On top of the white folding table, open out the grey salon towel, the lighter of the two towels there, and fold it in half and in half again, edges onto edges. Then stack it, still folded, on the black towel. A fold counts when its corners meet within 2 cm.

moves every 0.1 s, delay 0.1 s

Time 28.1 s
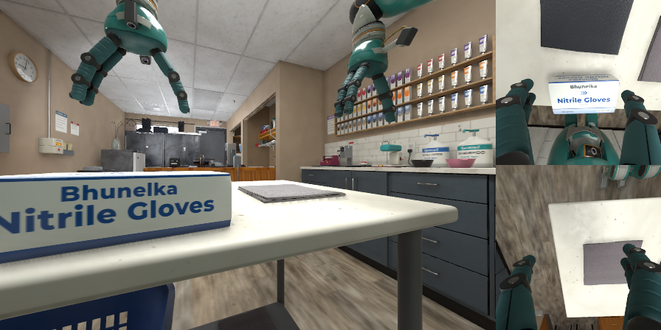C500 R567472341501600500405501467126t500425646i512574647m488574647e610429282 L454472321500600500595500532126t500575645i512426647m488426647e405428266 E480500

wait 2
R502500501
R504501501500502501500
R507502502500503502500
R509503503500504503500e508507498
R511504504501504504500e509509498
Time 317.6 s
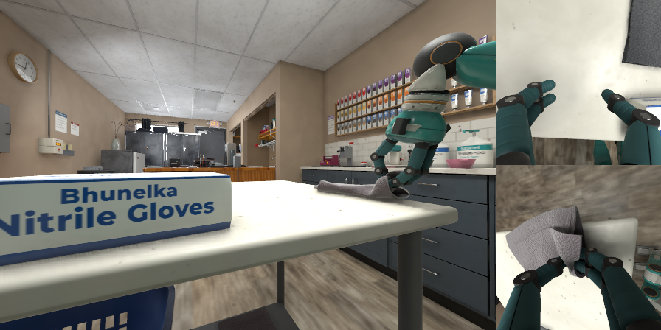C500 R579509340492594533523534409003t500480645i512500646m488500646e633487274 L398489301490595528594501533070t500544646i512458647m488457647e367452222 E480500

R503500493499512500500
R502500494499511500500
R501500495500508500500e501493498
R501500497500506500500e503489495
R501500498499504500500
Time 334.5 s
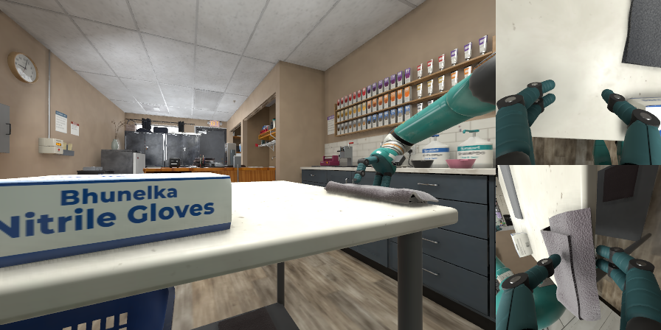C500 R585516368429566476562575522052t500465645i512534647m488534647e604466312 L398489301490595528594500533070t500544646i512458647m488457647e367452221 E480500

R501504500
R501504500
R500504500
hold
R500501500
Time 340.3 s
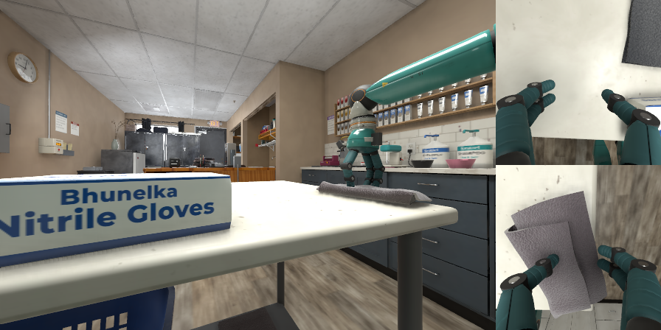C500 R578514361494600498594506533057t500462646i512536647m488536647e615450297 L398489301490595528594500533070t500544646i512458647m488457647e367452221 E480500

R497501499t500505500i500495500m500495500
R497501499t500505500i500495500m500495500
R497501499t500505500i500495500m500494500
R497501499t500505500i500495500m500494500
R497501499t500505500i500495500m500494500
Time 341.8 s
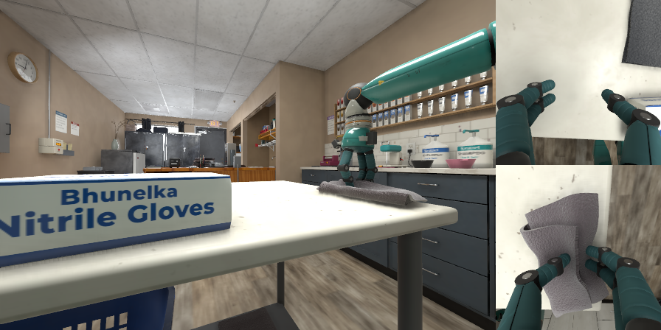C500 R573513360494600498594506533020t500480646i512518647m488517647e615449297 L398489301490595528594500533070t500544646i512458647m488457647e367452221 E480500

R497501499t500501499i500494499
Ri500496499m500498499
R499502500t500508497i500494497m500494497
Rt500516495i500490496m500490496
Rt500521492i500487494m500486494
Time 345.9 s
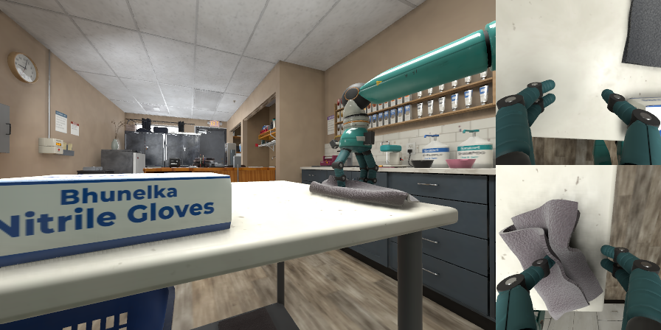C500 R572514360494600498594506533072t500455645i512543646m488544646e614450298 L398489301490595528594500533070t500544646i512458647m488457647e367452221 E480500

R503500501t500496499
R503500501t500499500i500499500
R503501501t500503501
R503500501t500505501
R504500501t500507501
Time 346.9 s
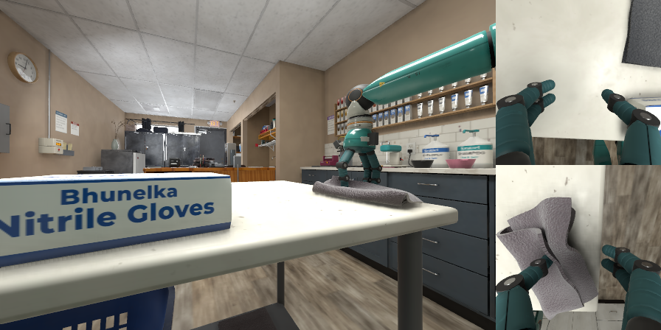C500 R575514361494600498594506533072t500454646i512543647m488543647e615450298 L398489301490595528594500533070t500544646i512458647m488457647e367452221 E480500

R503501501t500503500
R503501501
hold
hold
R501500500t500501500
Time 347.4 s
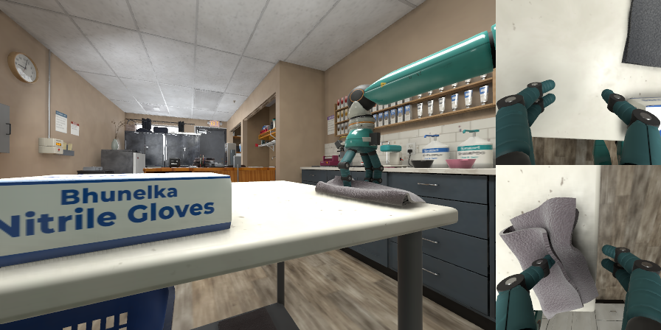C500 R577514361494600498594506533069t500457645i512543647m488543647e615450297 L398489301490595528594500533070t500544646i512458647m488457647e367452221 E480500

hold
R500499500500500500500t500505500i500496500m500496500
R498495500499500504500i500489500m500489500
R497490500497500509500t500505500
R500488500495500513500t500505500i500495500m500495500
R502488500494500515500t500505500i500497500m500497500
R503489501494500517500t500501500i500499500m500499500
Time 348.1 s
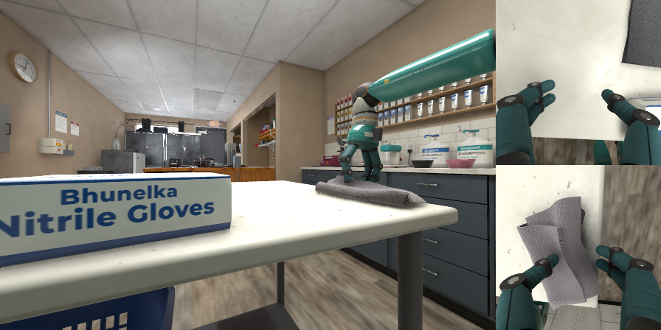C500 R576510361482598494593519532054t500462645i512534647m488534647e616450297 L398489301490595528594500533070t500544646i512458647m488457647e367452221 E480500

R504491501494499517500t500504499i500495499m500495499
R506496502494499517500t500502500i500499500m500499500
R508502502494500517500t500506499i500496499m500495499
R511507502494500517500t500501500i500501500m500501500e495504508
R512509502494500517500e492505512
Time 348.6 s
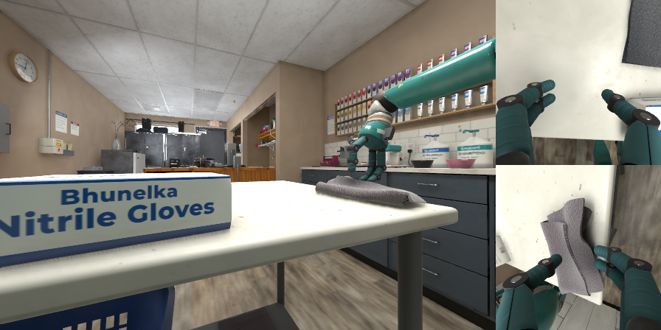C500 R578506362453587483582550528046t500467645i512531646m488531646e615452298 L398489301490595528594500533070t500544646i512458647m488457647e367452221 E480500

R511509503494500517500t500498501
R511510503494500517500
R509509502495500514500
R507507501496500511500
R505505501497500508500
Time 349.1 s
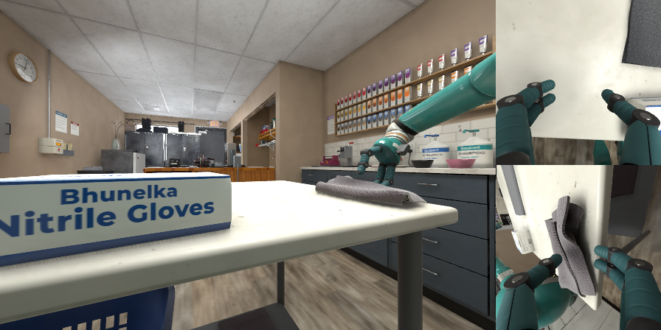C500 R584510363429566475562575521048t500467646i512531646m488532646e610458306 L398489301490595528594500533070t500544646i512458647m488457647e367452221 E480500

R503504501498500506500
R502502500
R501501500500500501500
R500500500
hold
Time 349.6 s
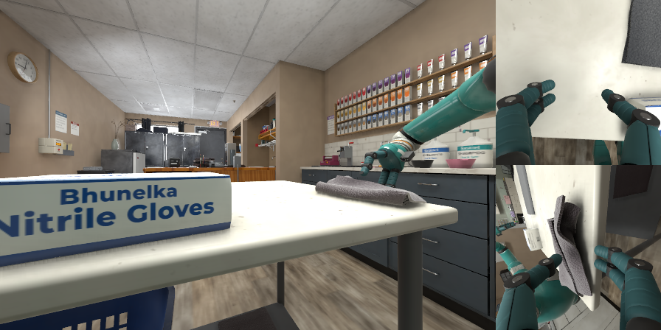C500 R586512363423558474555581519048t500467646i512532646m488532646e607464310 L398489301490595528594500533070t500544646i512458647m488457647e367452221 E480500

R500500500
R498498502
R495497505
R493496508
R492495509
R491494508499500500500
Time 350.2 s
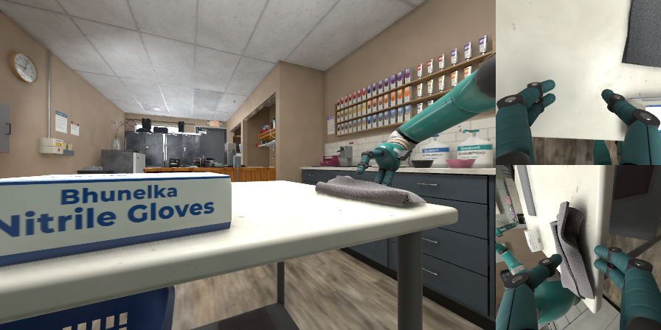C500 R584510366423558474555581519048t500467646i512532646m488532646e605464312 L398489301490595528594500533070t500544646i512458647m488457647e367452221 E480500

R490494507
R488496504
R487498501
R487498498
R487498498
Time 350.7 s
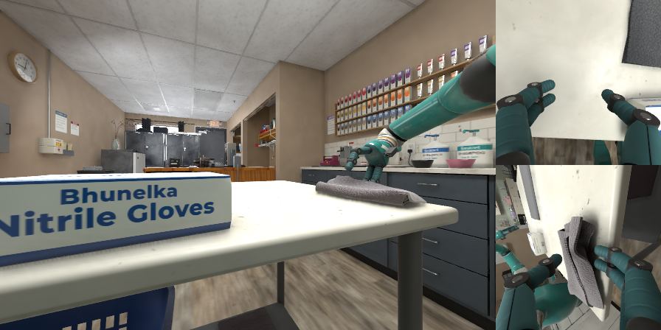C500 R578508368423558473555581519048t500467646i512532646m488532646e602464313 L398489301490595528594500533070t500544646i512458647m488457647e367452221 E480500

R488498498
R491498498
R494498498
R496498498
hold
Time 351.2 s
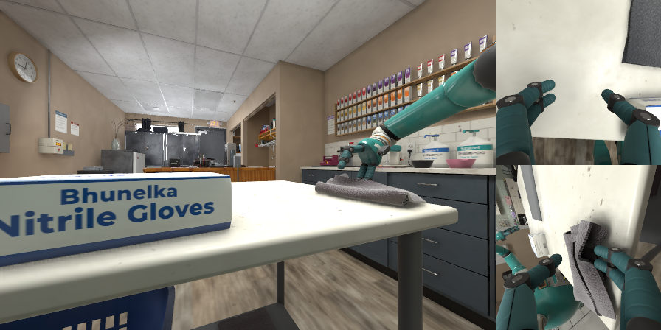C500 R572507367423558473555581518048t500467646i512532646m488532646e605460311 L398489301490595528594500533070t500544646i512458647m488457647e367452221 E480500

hold
hold
Rt500501499
Rt500505499i500496500m500495500
R500501500501499500500t500505500
Ri500496500
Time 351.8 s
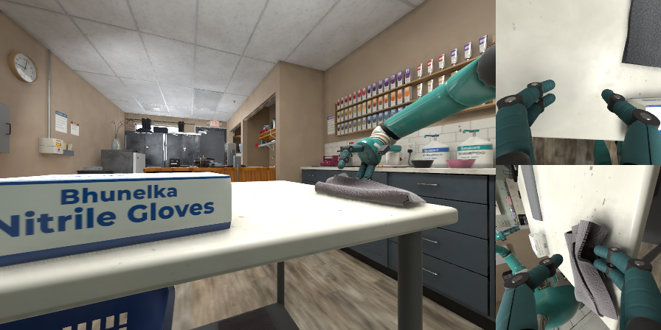C500 R572507367423558473555581519044t500469645i512530646m488530646e605460310 L398489301490595528594500533070t500544646i512458647m488457647e367452221 E480500

R500501500t500504500i500496500m500496500
R500501500t500505500i500496500m500496500
R500502500t500505500i500496500m500496500
Rt500504500i500496500m500496500
Rt500505500i500496500m500496500
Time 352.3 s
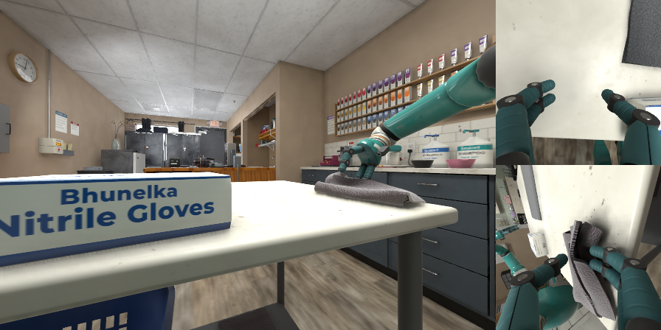C500 R572508367423558473555581520031t500476645i512524646m488524646e605460310 L398489301490595528594500533070t500544646i512458647m488457647e367452221 E480500

R500501500t500505500i500496500m500496500
Rt500504500i500496500m500496500
R500501500t500504500i500496500m500496500
R500501500t500504500i500496500m500496500
Rt500504500i500496500m500496500
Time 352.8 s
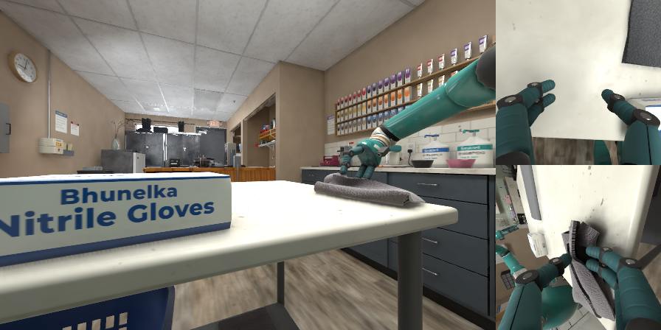C500 R572508367423558473555581520019t500482645i512519646m488519646e605460311 L398489301490595528594500533070t500544646i512458647m488457647e367452221 E480500

R500501500t500504500i500496500m500496500
Rt500504500i500496500m500496500
Rt500504500i500496500m500496500
Rt500504500i500496500m500495500
Rt500505500i500496500m500495500
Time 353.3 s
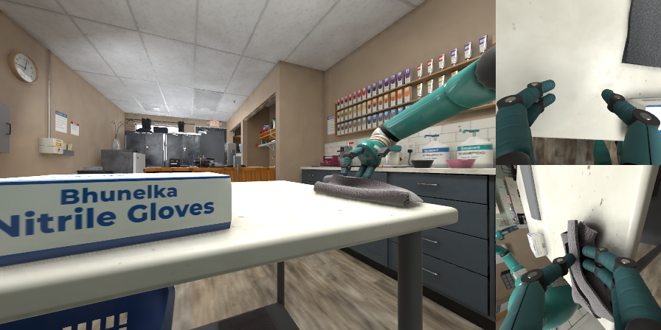C500 R572508367423558473555581520008t500488645i512513646m488513646e605461311 L398489301490595528594500533070t500544646i512458647m488457647e367452221 E480500

Rt500505500i500496500m500495500
Rt500505500i500495500m500495500
Rt500506500i500495500m500495500
Rt500507500i500494500m500494500
Rt500502498i500493499m500493499
Rt500502498i500495499m500493499
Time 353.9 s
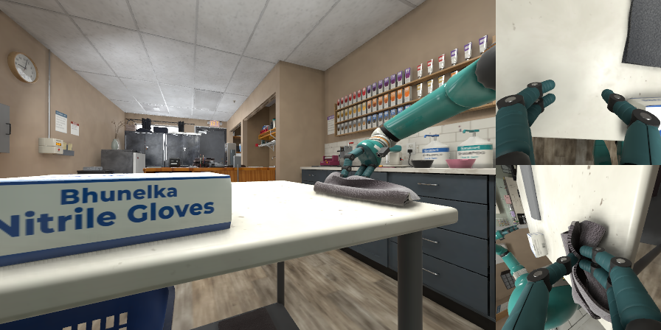C500 R572508367423558473555581520000t500492647i512510648m488508648e605461311 L398489301490595528594500533070t500544646i512458647m488457647e367452221 E480500

Rt500509496i500494497m500495498
Rt500516494i500492496m500493496
Rt500520491i500488494m500490494
hold
hold
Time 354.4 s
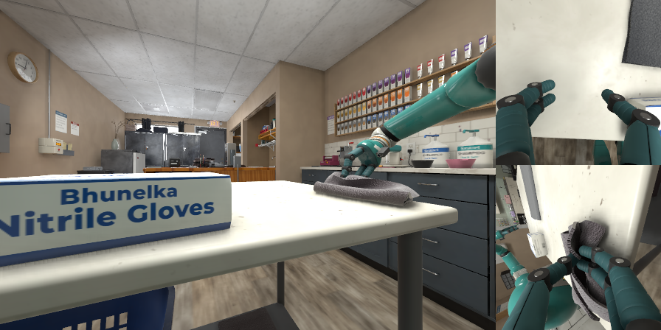C500 R572508367423558473555581520000t500493647i512509648m488504647e605461311 L398489301490595528594500533070t500544646i512458647m488457647e367452221 E480500

hold
Rt500514493
hold
hold
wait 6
R496494499501500497500
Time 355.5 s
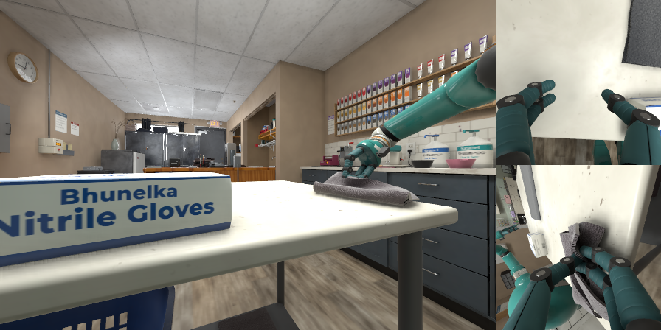C500 R572508367423558473555581520000t500497645i512510648m488499644e605461311 L398489301490595528594500533070t500544646i512458647m488457647e367452221 E480500

R492488497502500494500
R489482495503501491500e509479486
R487479493504501489500
R486481493505500487500
R485485493505500485500
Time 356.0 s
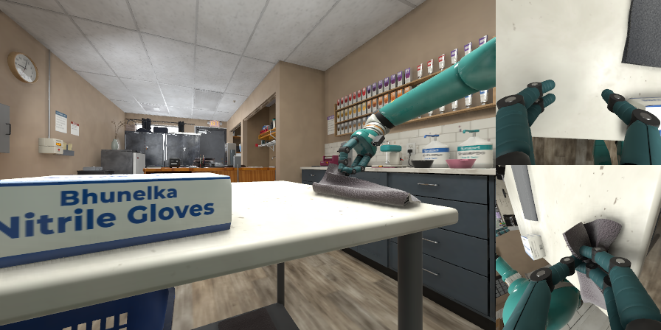C500 R567502365431568476565573522000t500498645i512510648m488499644e609453305 L398489301490595528594500533070t500544646i512458647m488457647e367452221 E480500

R484487493505500484500m500495498
R484488492506500484500
R484489492506500484500
R485491493506501484500
R484494493505500485500
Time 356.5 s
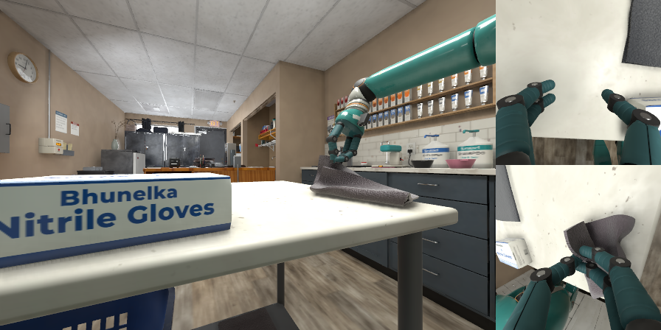C500 R559496361455588484583548529000t500498645i512510648m488500644e611447300 L398489301490595528594501533070t500544646i512458647m488457647e367452221 E480500

R484497492505500485500
R485498492506500484500
R485498493506500485500
R487498494505500487500
R490499495503500490500
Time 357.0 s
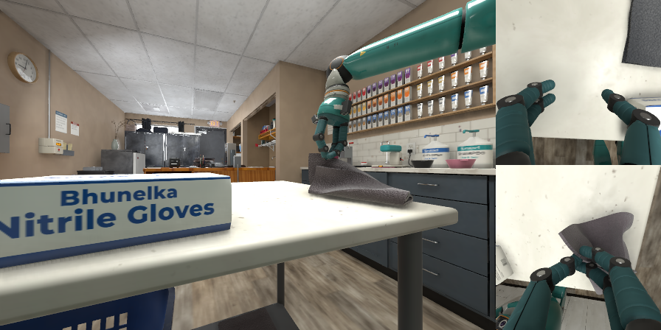C500 R552494357482598494593519532000t500498645i512510648m488500644e607443302 L398489301490595528594501533070t500544646i512458647m488457647e367452221 E480500

R492500497502500492500
R495500497502500495500
R497500499501500497500
hold
R500500500
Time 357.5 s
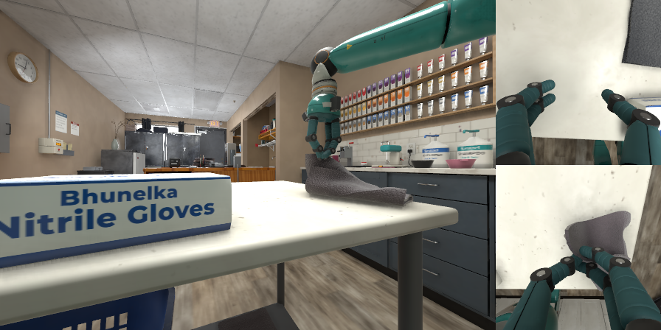C500 R548494355495600499594505533000t500498645i512510648m488500644e604440304 L398489301490595528594500533070t500544646i512458647m488457647e367452221 E480500

hold
hold
hold
hold
hold
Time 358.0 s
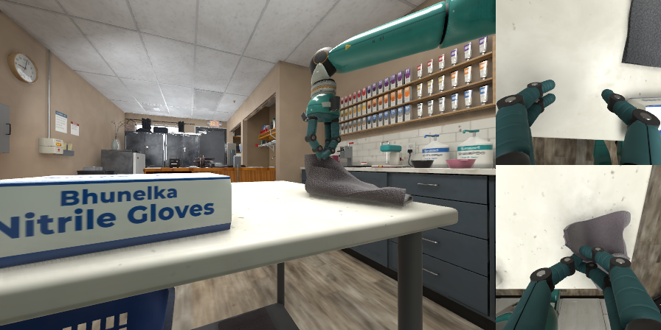C500 R548494355496600498594505533000t500498645i512510648m488500644e603440304 L398489301490595528594500533070t500544646i512458647m488457647e367452221 E480500

hold
hold
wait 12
R495498496501500497500
R489497492503500493500e492499506
R483496488505500489500
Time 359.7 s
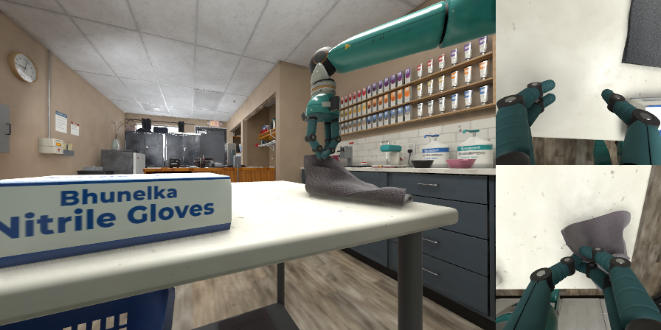C500 R548494355497600499594503533000t500498645i512510648m488500644e603440304 L398489301490595528594501533070t500544646i512458647m488457647e367452221 E480500

R481498486505500486500
R480501485505500486500
R480507486504500487500
R481511487504500488500
R481513487504500488500
